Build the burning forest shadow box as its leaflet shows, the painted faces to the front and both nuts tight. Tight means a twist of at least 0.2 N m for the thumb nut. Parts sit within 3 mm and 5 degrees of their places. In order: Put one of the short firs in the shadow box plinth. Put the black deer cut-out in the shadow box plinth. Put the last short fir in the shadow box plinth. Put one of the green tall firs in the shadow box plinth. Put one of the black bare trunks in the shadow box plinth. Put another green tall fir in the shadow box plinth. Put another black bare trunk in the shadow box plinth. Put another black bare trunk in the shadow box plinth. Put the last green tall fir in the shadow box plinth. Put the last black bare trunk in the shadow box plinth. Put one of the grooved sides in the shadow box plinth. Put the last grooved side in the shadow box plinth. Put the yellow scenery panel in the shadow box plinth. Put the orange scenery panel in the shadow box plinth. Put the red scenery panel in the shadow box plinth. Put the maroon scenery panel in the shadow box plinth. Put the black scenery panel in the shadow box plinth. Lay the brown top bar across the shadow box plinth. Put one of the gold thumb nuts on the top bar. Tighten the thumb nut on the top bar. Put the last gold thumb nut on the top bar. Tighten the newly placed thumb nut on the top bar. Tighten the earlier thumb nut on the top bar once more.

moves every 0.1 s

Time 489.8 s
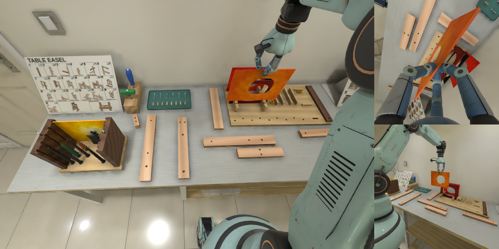C557 R571597370500600502499498600000t500490647i505504646m495504646e559520284

R468494484
R466494484500499500500
R466493485
R466492484
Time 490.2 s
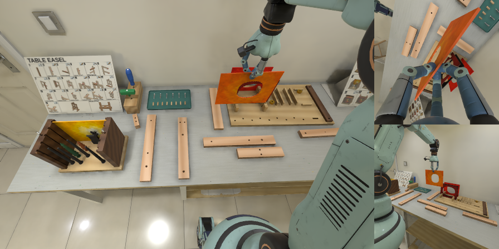C557 R556594364501600502498498600000t500490647i505504646m495504646e554515277

R467493483
R466493483500500501500
R466492483
R466492484
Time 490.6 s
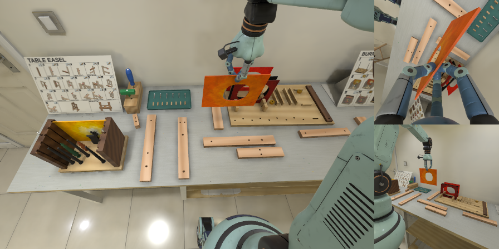C557 R542591356500600502498498600000t500490647i505504646m495504646e550512270

R466492484500499501500
R467493484
R468494483
R469495484
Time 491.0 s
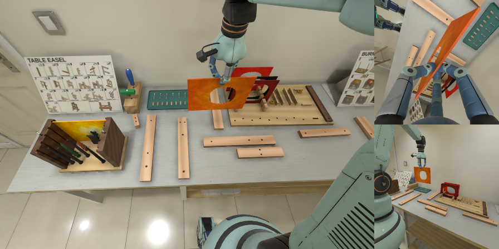C557 R527588349500600502497498600000t500490647i505504646m495504646e547510265

R470495485
R473494487
R477494490
R480495491500499500500
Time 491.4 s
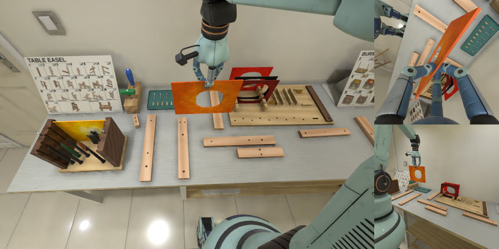C557 R515586344500600502497498600000t500490647i505504646m495504646e546509262

R482496491
R484497492
R487498494
R490498495500500501500
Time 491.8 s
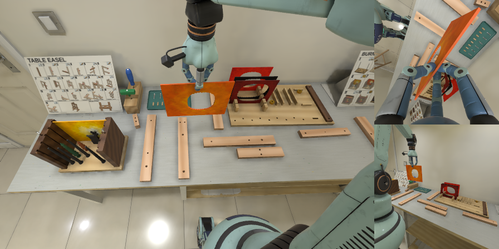C557 R508585340500600503497497600000t500490647i505504646m495504646e544509261

R494498497
R497499498
hold
hold
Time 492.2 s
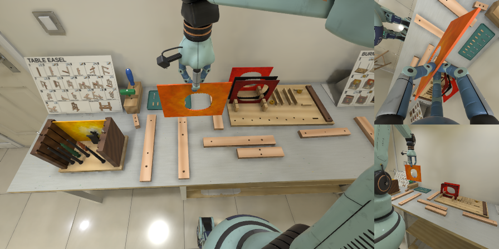C557 R506584340500600503497497600000t500490647i505504646m495504646e544509260

hold
hold
hold
hold
hold
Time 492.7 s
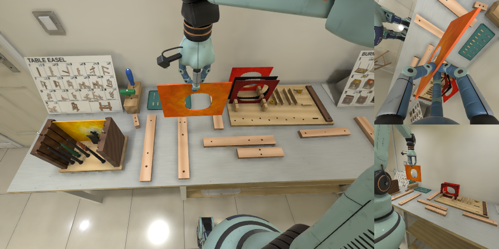C557 R506584340499600503497497600000t500490647i505504646m495504646e544509260

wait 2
B500502500
B500506500
B499509500
B499511500
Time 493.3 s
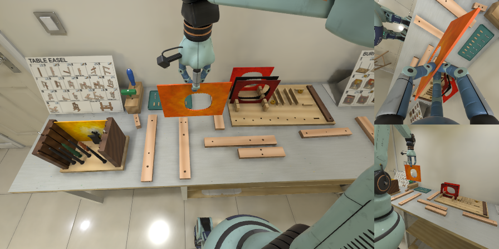C557 R506584340499600503497497600000t500490647i505504646m495504646e544509260

B499514500
B499517500
B498520500
R498500500 B498522500
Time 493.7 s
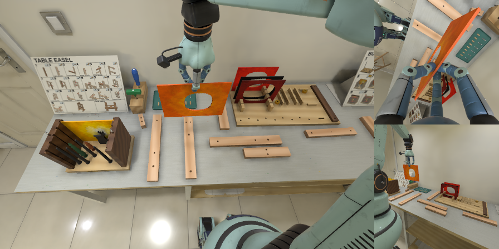C557 R506584340499600503497497600000t500490647i505504646m495504646e544509260

B498524500
B498526500
B498529500
B498531500
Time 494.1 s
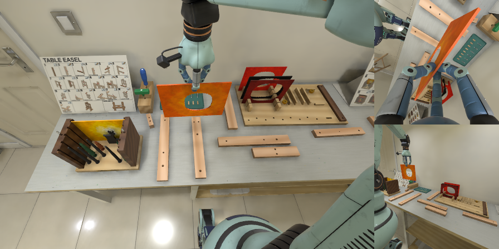C557 R506584340499600503497497600000t500490647i505504646m495504646e542509260

B497533500
B497534500
B497535500
B497537500
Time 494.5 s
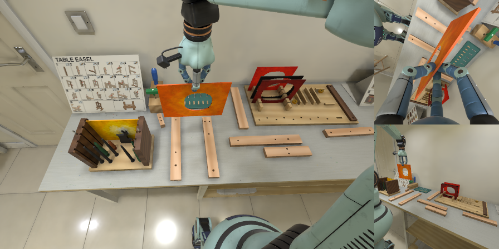C557 R506584340499600503497497600000t500490647i505504646m495504646e544509261

B497539500
B497539500
B497539500
B497539500
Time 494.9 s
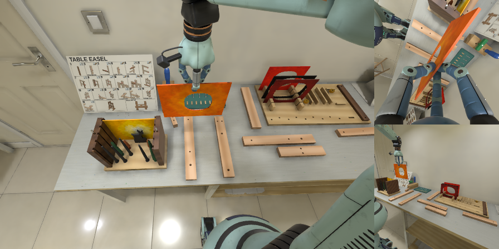C557 R506584340499600503497497600000t500490647i505504646m495504646e544509260

B497539499
B497540499
B497540500
B497539500
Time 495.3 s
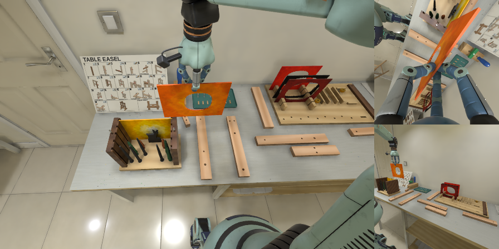C557 R506584340499600503497497600000t500490647i505504646m495504646e544509260

B497538500
B497537500
B497535500
B497534500
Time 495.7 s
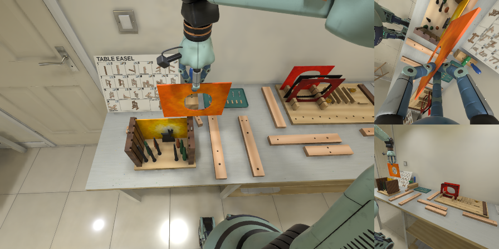C557 R506584340500600503497497600000t500490647i505504645m495504646e545509260

B497533500
B497532500
B498530500
B498527500
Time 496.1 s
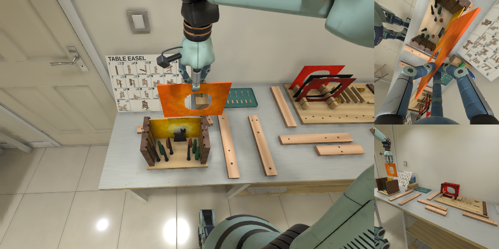C557 R506584340500600503497497600000t500490647i505504646m495504646e544509261

B498524500
B498522500
B498519500
B499517500
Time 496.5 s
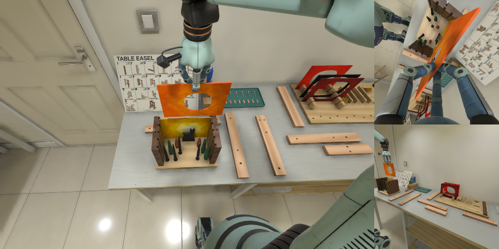C557 R506584340500600503497497600000t500490647i505504646m495504646e544509260

B499514500
B499512500
B499509500
B500506500
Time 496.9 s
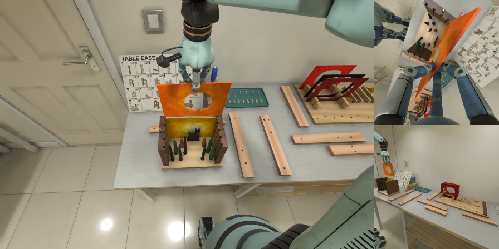C557 R506584340500600503497497600000t500490647i505504646m495504646e544509260

hold
hold
hold
hold
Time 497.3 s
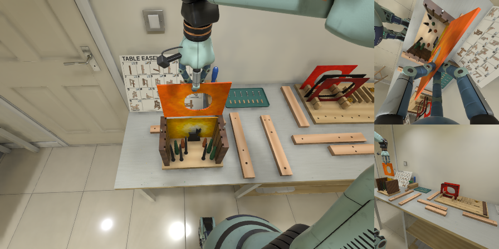C557 R506584340499600503497497600000t500490647i505504646m495504646e544509260

hold
hold
hold
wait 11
R500502500499500500500
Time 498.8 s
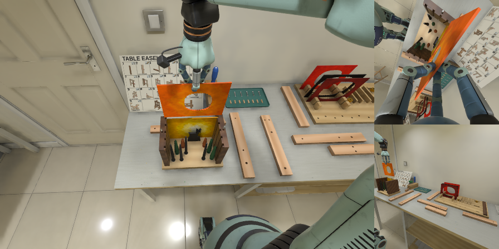C557 R506584340499600503497497600000t500490647i505504646m495504646e544509260

R499504500498500500500
R500507499497500501500
R500509499496500501500
R501511499
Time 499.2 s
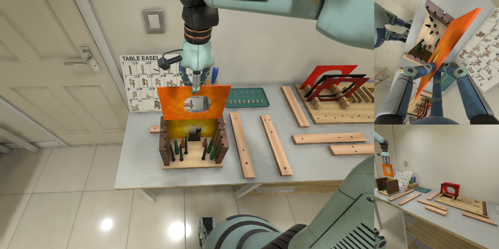C557 R506587339499600498497502600000t500490647i505504646m495504646e543510263

R500512500
R500511499
R501509499
R501506500
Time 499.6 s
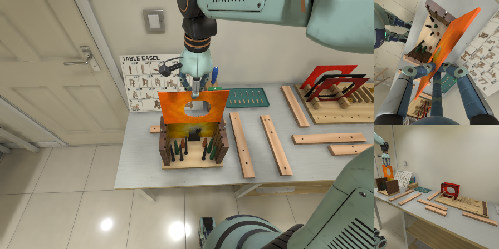C557 R506592339499600498497502600000t500490647i505504645m495504646e543510264

R501504500
R500502500
R500501500
hold
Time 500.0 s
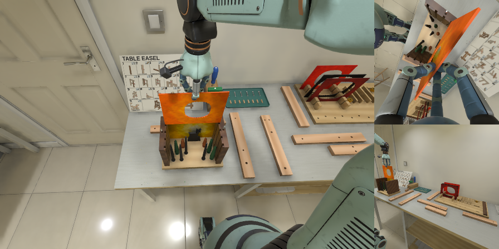C557 R506593339499600498497502600000t500490647i505504645m495504646e543510264

hold
hold
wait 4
R499500500
R499501500
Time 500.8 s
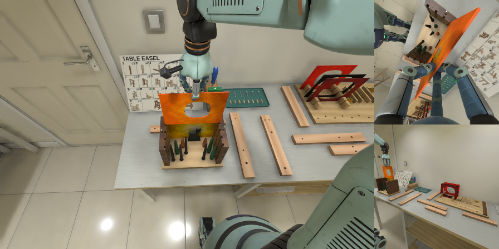C557 R506593339499600498497502600000t500490647i505504645m495504646e543510264

R499501500
hold
hold
R500500500
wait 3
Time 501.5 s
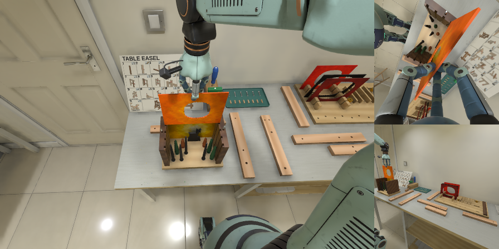C557 R506594339499600498497502600000t500490647i505504645m495504646e543510264

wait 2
R500501500
R500502499
R500503499
R500503500
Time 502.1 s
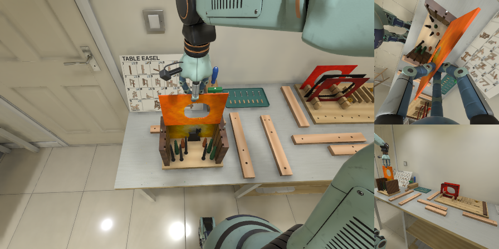C557 R506595339499600498497502600000t500490647i505504645m495504646e543510264

R500503500
R499503500
R499503500
R500503500
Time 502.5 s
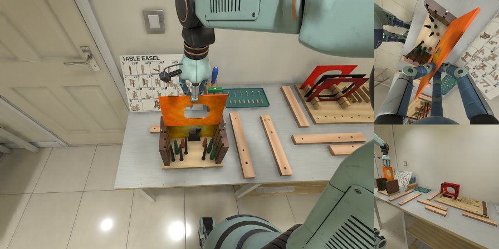C557 R506596339499600498497502600000t500490647i505504645m495504646e543510264

R501502500
hold
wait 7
R500501500
R500503500
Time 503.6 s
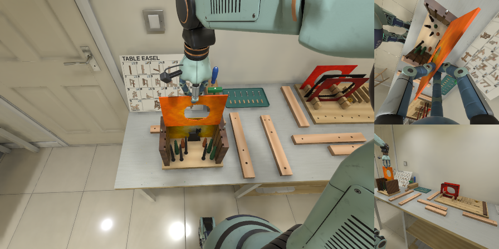C557 R506597339499600498497502600000t500490647i505504645m495504646e543510264

R500505500
R500506501
R500506501
R500505500
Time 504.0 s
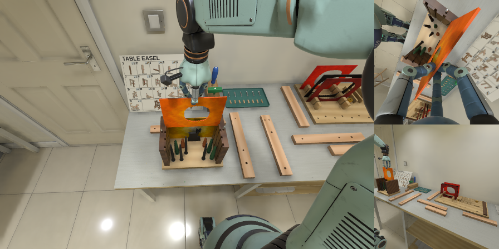C557 R506599339499600497497503600000t500490647i505504645m495504646e542511265

R500505500
R500505500
R500506500
R500505500
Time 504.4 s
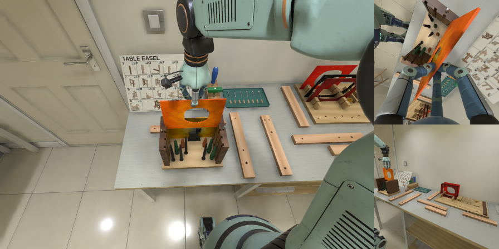C557 R506601339499600498497502600000t500490647i505504645m495504646e542511266

R500505500500499501500
R500505500
R500505500500500500500
R500505500
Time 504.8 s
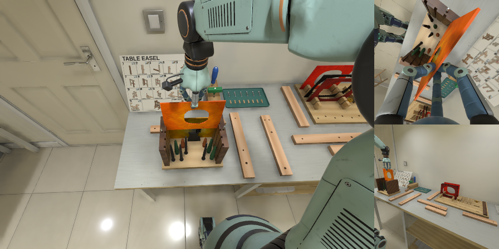C557 R506604339498600497496502600000t500490647i505504645m495504646e542511267

R500505500
R500505500
R500506500
R500506500
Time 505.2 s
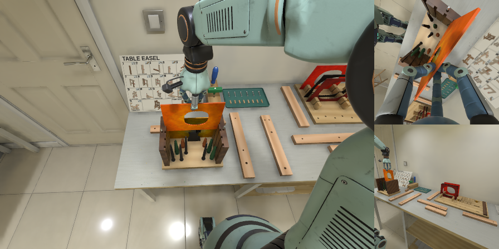C557 R506607339498600498496502600000t500490647i505504645m495504646e541512267

R500506499
R500506499
R500506500
R500506501
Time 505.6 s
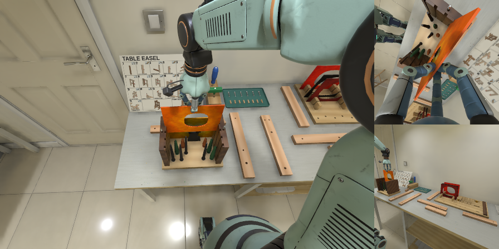C557 R506609339498600497496502600000t500490647i505504645m495504646e541512268

R500506500
R500506500
R500506500
R500506501
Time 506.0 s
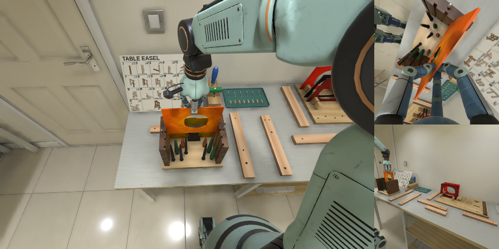C557 R506612339498600497496502600000t500490647i505504645m495504646e541512269

R500506500
R500506500
R500505500
R500505500
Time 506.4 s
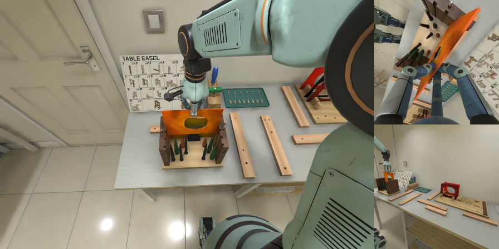C557 R506615339498600497496503600000t500490647i505504645m495504646e540513270

R500505500
R500506500
R500506500
R500506499
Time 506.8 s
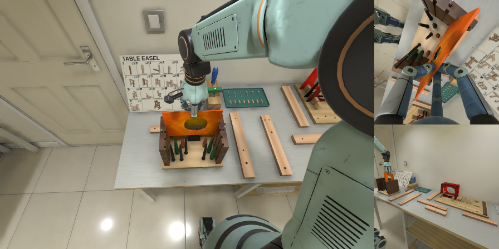C557 R506617339498600497496503600000t500490647i505504645m495504646e540513271

R500505499
R500505499
R500505500
R500505500
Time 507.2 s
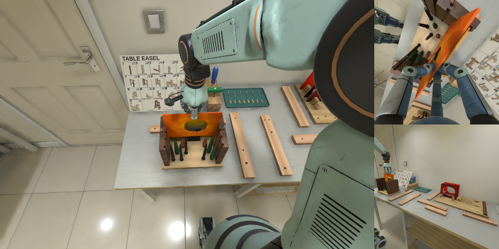C557 R506619339498600497496502600000t500490647i505504645m495504646e539514272

R500505500
R500505500
R500505500
R500506500
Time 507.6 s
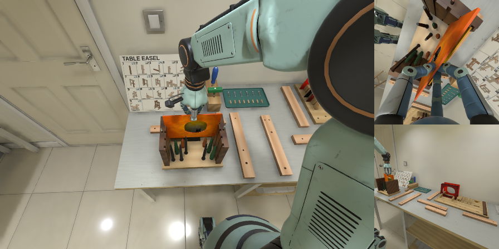C557 R506622339498600497496502600000t500490647i505504645m495504646e539514273

R500506499
R500505499
R500505500
R500505500
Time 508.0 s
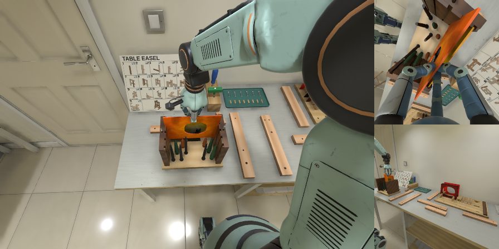C557 R506624339498600498496502600000t500490646i505504645m495504646e539515274

R500505500
R500506500
R500506500
R500505500
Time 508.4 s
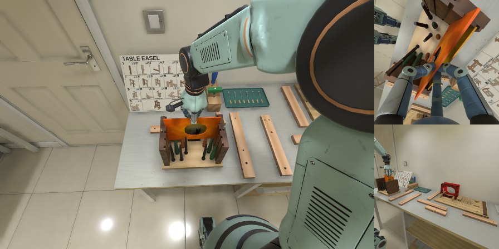C557 R506627339498600497496502600000t500490647i505504645m495504646e538516275

R500505499
R500506499
R500506499
R500506499
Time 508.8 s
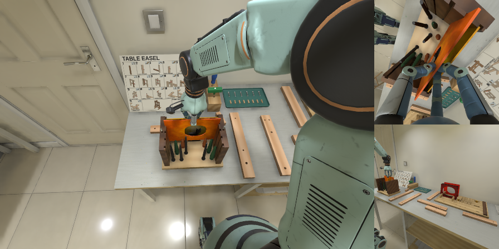C557 R506630339498600497496502600000t500490646i505504645m495504646e538516276

R500505499
R500506499
R500506499
R501506499
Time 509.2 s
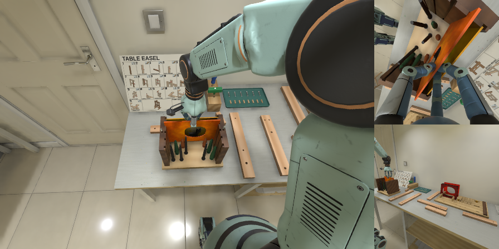C557 R506632339498600498496502600000t500490646i505504646m495504646e537517277

R501506499
R500506500
R500505500
R500505500
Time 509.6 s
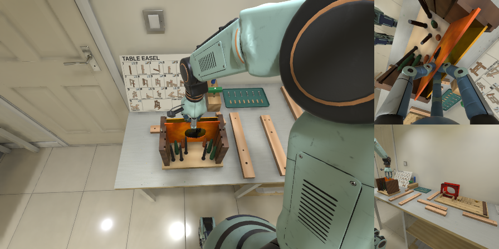C557 R506634339498600497496502600000t500490646i505504646m495504646e537518279

R500505499
R499506500
R499506500
R500506500
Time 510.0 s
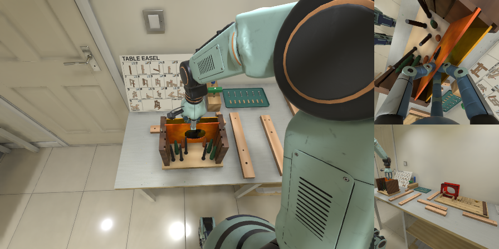C557 R506637339498600497496503600000t500490646i505504645m495504646e536519280

R500504500
R500502501
R500501500
R500502500
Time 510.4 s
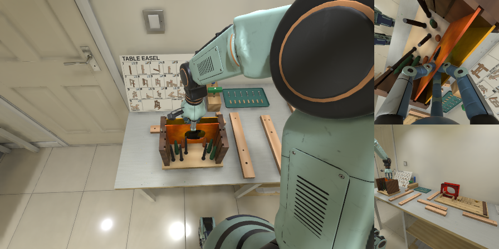C557 R506638339498600497496503600000t500490646i505504645m495504646e536519281

hold
R500501500
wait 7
R500500500t500513494i486491491m514491491
R500499499t500504499i496497498m504497498
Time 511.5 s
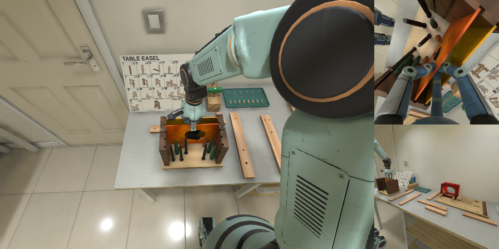C557 R506639339498600497496502600000t500490647i505504646m495504646e536519281

R501494499t500499500i501501500m499501500
R501489499t500497500i503501500m497501500
R501481499t500495499i505502499m495502499
R502473500t500499499i501500499m499500499
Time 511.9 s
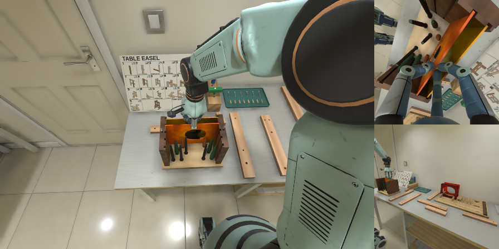C557 R506632338498600498496502600009t500486647i509507646m491507646e537517278

R505466504t500493500i508503500m492503500
R509462507t500494500i508504501m492504501
R516463510
R524469513501500500500i504502501
